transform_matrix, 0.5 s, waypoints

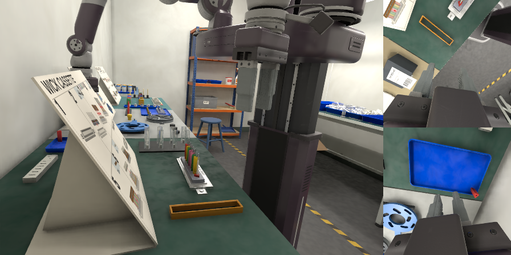R 441 -406 115, -1 1 -100, 100 -3 -1, 23. L 267 191 232, 0 0 -100, -100 -8 0, 50. Base. Camera 607 459 284, -58 -78 -24, -81 58 6
right matrix: 0.026 1.000 -0.009 0.441 1.000 -0.026 0.005 -0.406 0.005 -0.009 -1.000 0.115; gripper: 0.023
left matrix: 0.082 -0.997 0.002 0.267 -0.997 -0.082 0.002 0.191 -0.002 -0.002 -1.000 0.232; gripper: 0.050
base: 0.000 0.000 0.000

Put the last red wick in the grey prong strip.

right matrix: -0.024 1.000 0.000 0.510 1.000 0.024 0.003 -0.448 0.003 0.000 -1.000 0.086
